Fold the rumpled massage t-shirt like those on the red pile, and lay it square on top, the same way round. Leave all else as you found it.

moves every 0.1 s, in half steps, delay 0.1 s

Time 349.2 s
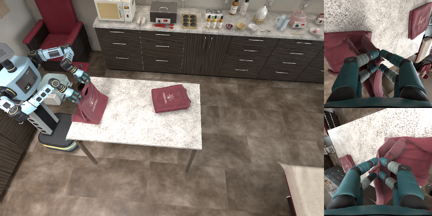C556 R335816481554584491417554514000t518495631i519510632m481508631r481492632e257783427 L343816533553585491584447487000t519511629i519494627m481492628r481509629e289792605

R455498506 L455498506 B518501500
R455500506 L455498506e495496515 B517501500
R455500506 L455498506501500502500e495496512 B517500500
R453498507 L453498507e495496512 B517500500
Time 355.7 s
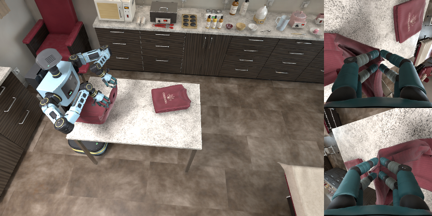C556 R395820472550586492415550514000t518495631i519510631m481508631r481492632e341784405 L402820524548587492586451486000t519510629i519494627m481492628r481509629e375793600

R539556491503500512500 L542554492501500513500
R541560488502500515500 L543558491502500515500
R546564487502500515500 L545562490502500515500
R548570486503500517500 L547568489503502517500
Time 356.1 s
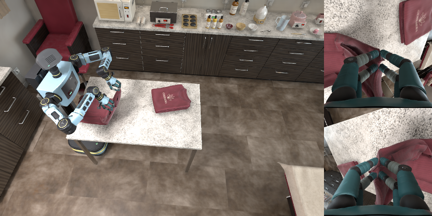C556 R402830470542591493411543515000t518495631i519510631m481508631r481492632e343789407 L410830522541591493590459486000t519510629i519494627m481492628r481509629e376797597

R549576488503500517500 L550572490503502517500
R549576488503502517500 L550574490501502518500
R547576489503502517500 L550576490501500518500
R545576490504500519500 L549578488501500518500
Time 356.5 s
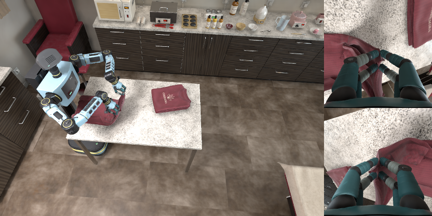C556 R410843468532595494407532516000t518495631i519510631m481508631r481492631e347794411 L418842520530595495594469484000t519510629i519494627m481492628r481509629e378802593

R546578492504500519500 L549578488501500518500i500523486
R544578493503500517500 L548578491503500517500
R544576493503500517500 L544578493503500517500
R543576494503500517500 L541578495503500517500
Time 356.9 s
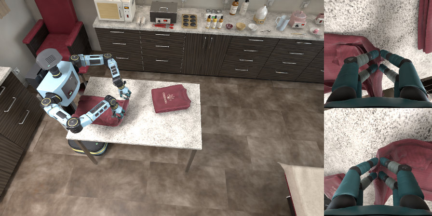C556 R418856467521598496404521516000t518495631i519510631m481508632r481492631e351800417 L426856518519598496597480484000t519510629i519494627m481492629r481509629e379806586

R541574495503500517500 L537574497500500516500
R539572496502502515500 L535572496502500515500
R536568495503502512500 L535570496501502513500
R532562495503500512500 L532566495501502513500
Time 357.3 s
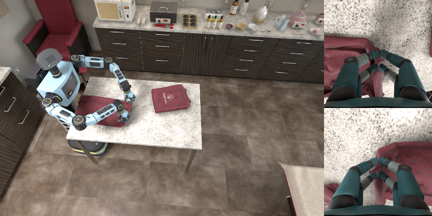C556 R425869465510599497402511517000t518495631i519510631m481508632r481492631e356805427 L433868518509600498598491484000t519510629i519494627m481492629r481509629e380810577

R528558496502500511500 L529560495502500511500
R526550497502500511500 L525550495502500511500
R522542499501500509500 L521542497502500508500r500474484
R513526499 L512528497
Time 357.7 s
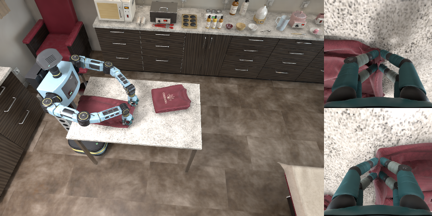C556 R430879465503600499402503517000t518495631i519510631m481508632r481492631e359809439 L438879517501600499599499483000t519510629i519494627m481492629r481509629e380813566

L504514500501500502500
hold
R497500499
hold
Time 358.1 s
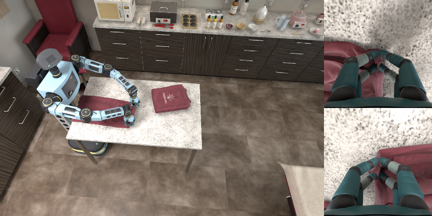C556 R431882465501600499401501517000t518495631i519510631m481508632r481492631e359810442 L439881517499600499599501483000t519510629i519494627m481492629r481509629e379813563

hold
hold
R498502501 L498502501499500498500
R500504500r500532478 L498504501
R501504502501500497500t500517490i500473485m500474485r500526485 L500506500
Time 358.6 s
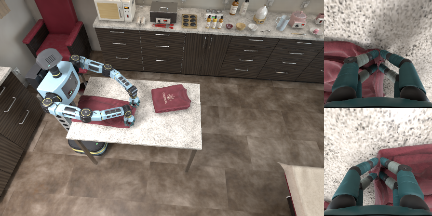C556 R432882464501600499402501517000t518495631i519510631m481508632r481492631e359810443 L439882517500600499599500483000t519510629i519494627m481492629r481509629e379813563

R503504501500500496500t500504497i500489495m500491495r500509495 L501506502501500497500i500522487m500524485r500475485
R503504501t500490499i500505499m500507499r500493499 L502504499500500496500t500488494i500515492m500518490r500482490
R503502501500500496500t500493500i500502500m500504500r500496500 L503502501t500500499i500499500m500501499r500498498
R503500501500500496500t500482500i500515500m500517500r500484500 L504502500500500496500t500512502i500484504m500486503r500513502
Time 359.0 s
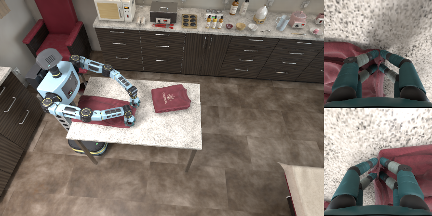C556 R433883465503600499402503517002t518492631i519510631m481509631r481491631e359811443 L440882517501600499599499483000t519510629i519494627m481492629r481509629e379814563

R504498500499500494500t500493500i500510500m500508500r500492500 L504500500499500494500t500510502i500485504m500487503r500511502
R504498500t500485500i500522499m500516500r500484500 L504498500t500520502i500475503m500475502r500523502
R504496500500500496500t500497500i500513500m500505500r500495500 L503496501499500494500t500506501i500491501m500486501r500510501
R503492501500500496500t500486500i500523498m500515500r500486500 L504492502t500514500i500484500m500476499r500516500
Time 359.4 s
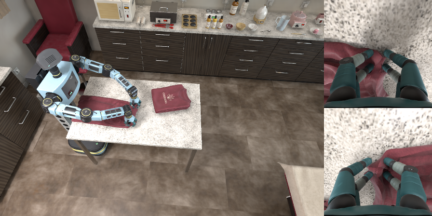C556 R434883465505600498402505517027t518479631i519522631m481521631r481479631e359811443 L441883516504600498599496483026t519522631i519480631m481480631r481521631e379814563

R500486500500500496500t500495500i500512499m500506500r500495500 L501488502500500496500t500504500i500495500m500486499r500504500
R497476499t500486500i500511500m500514500r500486500 L499476503t500513500i500487500m500479498r500512500
R496464500t500495500i500499501m500506500r500494500 L497464502t500505500i500494500m500494500r500505500
R494452501t500489500i500503501m500511500r500488500 L494452501t500510500i500489500m500496501r500510500
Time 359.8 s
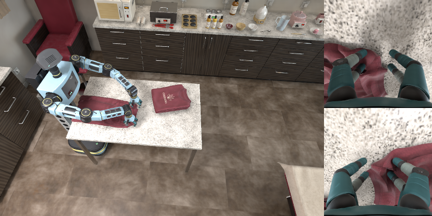C556 R435881465507600498402508517056t518468631i519540630m481532631r481469631e359810442 L442881516506600498598494483049t519533631i519468631m481460630r481533631e379813564

R490446503 L492446502m500502501
R476448502 L478448506
R457456502 L461454509501500502500
R437456499500500504500r500499500 L441456514500500504500
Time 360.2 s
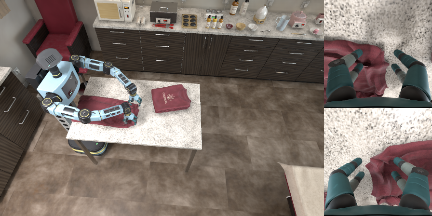C556 R433872465508600498402508517069t518457631i519542631m481542631r481458631e358806434 L441872517507600498598493483068t519542631i519458631m481456631r481542631e381810571

R425454498 L427454514501500506500
R414448499501500506500 L418450518501500506500
R409446499502500508500 L414448520502500508500
R412446500 L416446519
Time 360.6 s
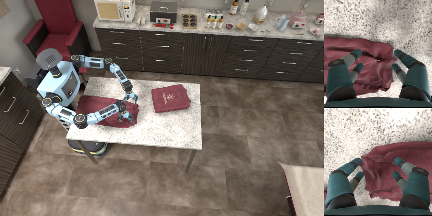C556 R421865465507600498402507517070t518457631i519542631m481542631r481457631e353802421 L429864519505600498598495483069t519543631i519457631m481457631r481542631e380808582

R417448500501500509500 L419448517501500509500
R426454499501500509500e479476464 L428454516
R437462499 L440462516501500509500
R458474499 L459474512501500506500
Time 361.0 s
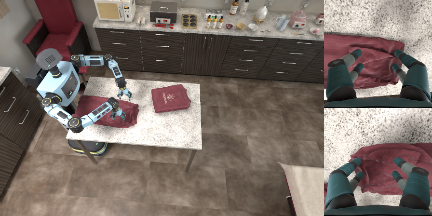C556 R408856465503600499402504517070t518457631i519542631m481542631r481457631e349798413 L416856522502600498599498483069t519543631i519457631m481457631r481542631e378806590

R477486500
hold
hold
hold
